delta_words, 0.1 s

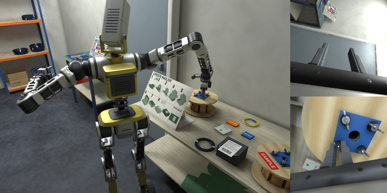R 403 680 1316, 0 100 0, 32 0 95, 13. L -685 491 1387, 7 0 100, 0 -100 0, 50. Base. Camera 1620, -1 46 89, 100 2 0

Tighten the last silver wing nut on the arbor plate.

R up 1 cw 11 close 13 L right 0 B500500500
